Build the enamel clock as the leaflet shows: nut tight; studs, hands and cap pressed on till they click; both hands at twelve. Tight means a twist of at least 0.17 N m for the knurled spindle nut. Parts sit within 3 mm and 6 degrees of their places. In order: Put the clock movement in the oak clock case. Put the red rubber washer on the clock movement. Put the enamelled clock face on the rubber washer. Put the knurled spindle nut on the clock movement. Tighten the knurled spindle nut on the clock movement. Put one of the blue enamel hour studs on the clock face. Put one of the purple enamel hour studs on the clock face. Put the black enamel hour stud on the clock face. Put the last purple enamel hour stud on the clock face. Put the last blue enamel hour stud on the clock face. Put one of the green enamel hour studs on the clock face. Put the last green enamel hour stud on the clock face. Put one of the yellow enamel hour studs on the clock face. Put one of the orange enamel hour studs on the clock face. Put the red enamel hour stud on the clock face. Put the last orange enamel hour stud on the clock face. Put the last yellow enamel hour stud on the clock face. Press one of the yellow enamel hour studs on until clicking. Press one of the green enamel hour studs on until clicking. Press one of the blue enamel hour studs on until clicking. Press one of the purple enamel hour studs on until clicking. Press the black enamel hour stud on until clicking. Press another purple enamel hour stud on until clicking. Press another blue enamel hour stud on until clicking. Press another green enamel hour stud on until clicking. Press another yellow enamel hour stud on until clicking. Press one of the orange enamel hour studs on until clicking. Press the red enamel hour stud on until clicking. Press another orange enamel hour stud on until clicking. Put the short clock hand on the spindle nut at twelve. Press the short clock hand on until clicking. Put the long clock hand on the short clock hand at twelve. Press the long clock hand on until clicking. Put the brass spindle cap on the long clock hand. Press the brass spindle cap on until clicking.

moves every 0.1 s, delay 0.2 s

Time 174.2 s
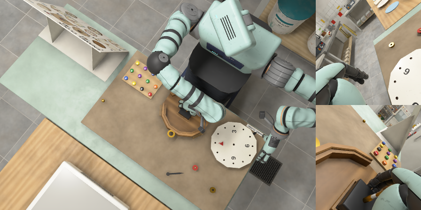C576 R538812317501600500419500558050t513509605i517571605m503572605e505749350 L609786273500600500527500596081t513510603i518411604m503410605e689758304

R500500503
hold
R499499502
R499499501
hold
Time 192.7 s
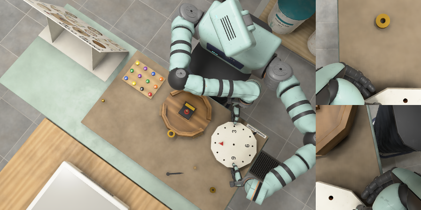C576 R591812304492555417505584554011t513529603i517552604m503554604e526764340 L587812255484554582489416553014t513473603i518447604m503445604e651757278

Rt500496501i500502500m500501500
Rm500502501 L499498502
Rt499491502i500506501 L499498502
Rt500496501i500502501
Rt500504500i500497500m500496500 Lt500496500i500505500m500505500
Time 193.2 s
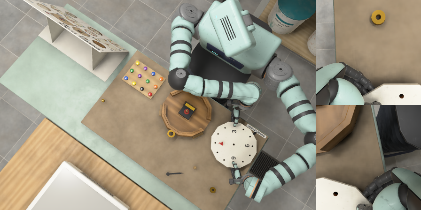C576 R591812303492555417505584554015t513526604i517553605m503554605e526764340 L587812256484554583490416553017t513475604i518446605m503445605e651757278

Ri500496500
Rt500502500i500499500m500499500 Lt500499500i500501500m500501500
Rt500505499i500497500m500499500 Lt501495499i500503499m500501499
Rt500501500i500499500m500499500 Lt500499500i500501500m500501500
Rt500503499i500498499 Lt500498500i500502500m500502500
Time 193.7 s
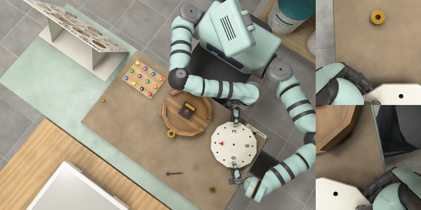C576 R591812303492555417505584554009t513529604i517551605m503551605e526764340 L587812256484554583490416553009t513471604i518450605m503449605e651757278

Rt501507498i500495499m500497499 Lt500494498i500505498m500503499
Rt500501500i500499500m500499500 Lt501488496i500509497m500505498
Rt500505498i500497499m500498499 Lt500501500i500499500m500500501
Rt501509497i500494498m500497499 Lt500501500i500501500m500500501
Rt501509497 Lt500496499i499504498m500502499
Rt501507498 Lt501491497i499507497m500503498
Li500506498
Rt500505499i499496499 Lt501493498
Rt500503499i500498499m500499499
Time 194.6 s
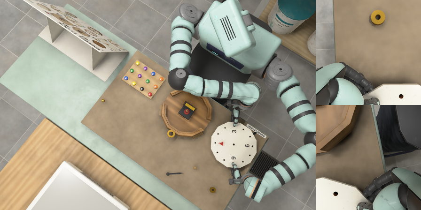C576 R591812303492555417505584554003t513532603i518548605m503548605e526764340 L587812256484554583490416553003t513467603i518452605m503451605e651757278

Rt500501500i500499500 Lt501494498
Rt500501500m501500500 Lt500495498
Rt499500500i500499500 Lt500497499i499504499
Rt500499500i500499500 Lt500498500i499503499m500501500
Ri500500499m499500500
Lt500498500
Lt500499500i500502500m500501500
R499497502t501503500i500499500m500499500 L500496502t500501500i500501500m501500500
R500488502t501507498i499496499m500498499 L500488502
R500478502t501508498i499494499m500497499 L500479503t500502500i500501499
R498473503t500505498i500495499 L499472504m500500499
R494472505500498500500t500502499i500497499m500498499 L498470506500498500500
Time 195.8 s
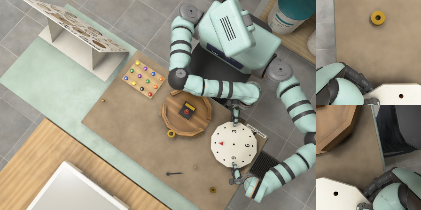C576 R591809303493555417504584554004t513533604i517549605m503549605e526761341 L587809256484554583490416553006t513469604i518451605m504450605e652756278

R482476510500492500500t499500500 L495475511500492500500t500501501i500500501m499500500
R469481515500487500500i500498499m501499499 L493482516500487500500
R461488519500484500500t500499501i500499500m501499500 L490490520500484500500i500501500
R457494520500483500500t500499500 L488495522500483500500
R455497520500482500500i500499500 L487498524500483500500m500502500e509499504
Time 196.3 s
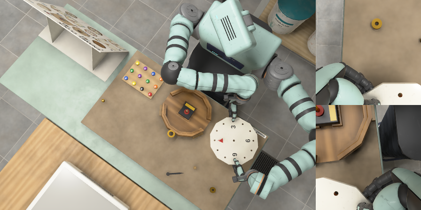C576 R582797307505554416497584554004t513532604i518549605m503549605e510755346 L584797261473555579482416552009t512471605i518449606m503449606e656753281

R454498520500482500500m500499500 L487499525500482500500i500502499e508498504
R455499517500482501500t500499500 L487499527500482500500e506499503
R456500515501482501500i500499500 L488498528501482500500i500502499m500501499
R458500513501482500500t500498501i500499500m500500499 L489497528501482500500
R458499513500482500500 L489496529500482500500i500502499
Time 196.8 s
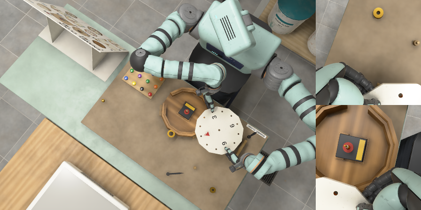C576 R558796317533554422479584550006t513531604i518550605m504550606e481760364 L576797274448555566466416543008t512471605i518450605m503450606e661752283

R457498513500482501500m499500499 L486497530500482500500
R457497513500483501500 L484498531500482500500
R459497511500483500500 L484498532500482500500m501501500
R461499510500482500500i500499499 L484497533501483500500i500502500
R466501509500485500500 L484498531501485500500
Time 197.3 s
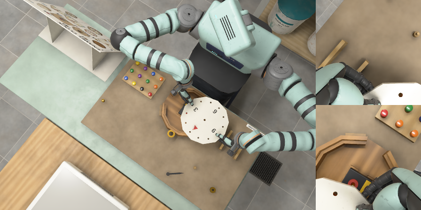C576 R535796324556554438464584540009t513529605i518550606m503551605e465764390 L567797289429555544454416529007t512471605i518451605m503451605e661751284

R471504509500489501500m501498500 L483501526500488500500e477493494
R478505510500494501500 L483504520
R484505511i500498500 L486504514
R492503508 L493502508
hold
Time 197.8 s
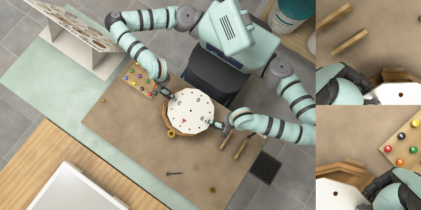C576 R520798329568554451456584532009t513529605i518551605m503550605e461765403 L558798302421555528449416519007t512471605i518451605m504451605e652748281

Lm499500500
Ri499498499 L501498500m499500499
L500498500500499500500
Ri499498499
hold
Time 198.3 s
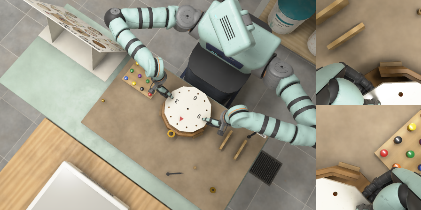C576 R518799330568554451456584532008t513529605i518550606m504550606e461765406 L556799304421555529449416519007t512471605i518451605m503451605e649748280

L501499501
R501504501500500501500m499499499 L502506502500501501500
R502511502500500502500i501498500 L502513502500501502500
R502514502 L501516500i499501499
R502514501 L501514500
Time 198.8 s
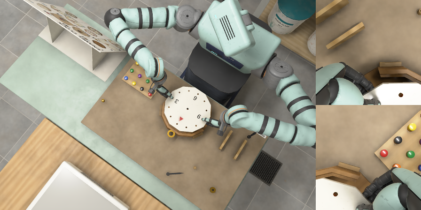C576 R518800330568555451455584532008t513529605i517549605m504549605e461766406 L556800304421554529449416518008t512471605i518451605m503450605e649749280

R501508501 L501508501m500500501
Li500501500
Rm501500500 Lm501501500
hold
Ri500499499 Li500502500
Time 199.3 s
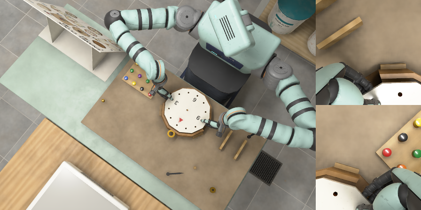C576 R519806331567555451455583532008t513529605i518549605m503549605e460768406 L556807304420553529450415519008t512471605i517450605m503450606e649752279

hold
R501499501 Li501503500
Li501503499
R500500501500501499500i499499500 L500499500500501500500
L500500500m499501500
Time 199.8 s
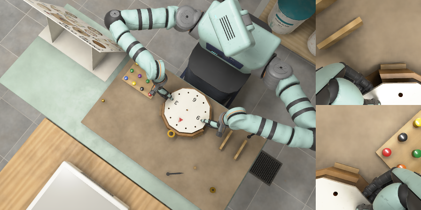C576 R519806331567555451455583532008t513529605i518549605m504550605e460768406 L556807304420553529450415519008t512471605i518450606m504450605e649752279

R500500500 L501501500
R501499501 L502500501
R502498503 Li499501500
R501498503 L501498502
R499499502 L500499502
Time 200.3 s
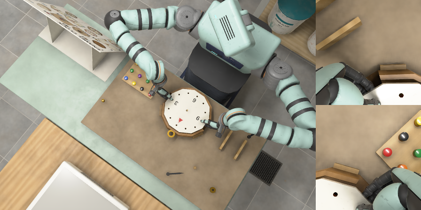C576 R519807331567555450456584532008t513529605i517550605m504550605e460769406 L556808303421553530450415519007t512471605i518451605m503450606e649752279

Rm500498500 L499499500
R500499500 L500499499i500501499m501500499
R501500500i501499500 L501500500
R502502501 L501501502
R502503501m500499499 L501502502
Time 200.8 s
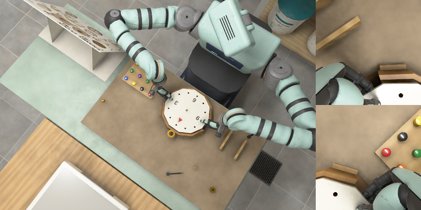C576 R518807331567555450456584532008t513529605i517550605m504550606e460769406 L556808303421553530450415519008t512471605i518451606m503450605e648752279

R502502501i500498499 L502502501
R501501501 L502502501
L501501501
R500500501 L500500501
R500500501 L500500501
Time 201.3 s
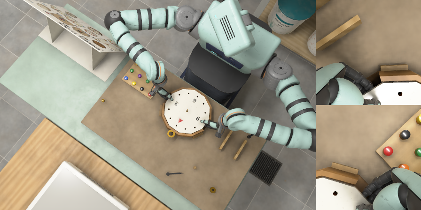C576 R519809331567555450456584532008t513529605i518549605m504549605e460770406 L556810304421553530450415519008t512471605i518450605m504450605e648753278

R500501501 L500501500i500502499m499501500
R501501501
Ri499499500 L501499501i500502500
Rm499500500 L501499501
hold
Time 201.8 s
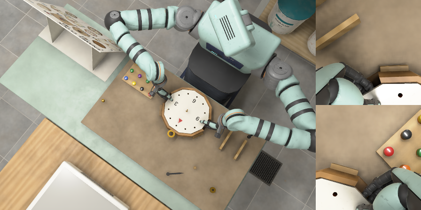C576 R519811331567555450456584532008t513529605i518549605m504549605e460771406 L556811303421553530450415519007t512471605i518451605m503450605e648753278

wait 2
Li499500500
R501498501 Li500499500
Lt501500499
hold
Ri501500500 L501499500
Rm501500500
Rt500498500i501501500m501501500 L501498501t500503500i500497500m501497500
Rt500493500i500508500m501508499 Lt500508500i500492500m501492500
Rt500492499i500509499m501508499
Rt500494500i500507500m500506500
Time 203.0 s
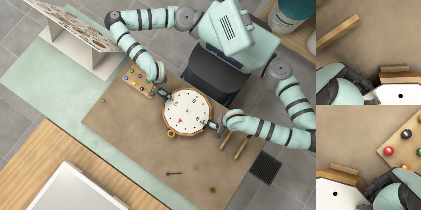C576 R519811331567555450456584532010t513528605i518550605m503550605e460771406 L556811303421553530450415519010t513472604i518449605m503449605e648754278

Ri500502500m500504501 Lm500493501
Rm499504501
Rm499505502 L502500500m499492502
R495499505m499506502 L508500497500498499500m499491502
R489498509 L515498494500495499500m499490503
R488487510500499499500m500502500 L518489495500493499500m499489503
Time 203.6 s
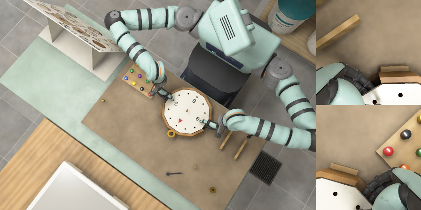C576 R518810331567555450456584532023t512521605i518557605m503555605e460770406 L556811303421553529450416519021t513479604i518443605m504447604e648753278

R489474510m501498500 L517478496500492500500m500495501
R486468512 L517470497500493500500m500503499
R483468514500499502500m500498500 L517468495500495499500m501505499e518487513
R480473517501493509500 L513476482498498494500e507490507
R478479520503487516500 L509487468497500488500e493495499
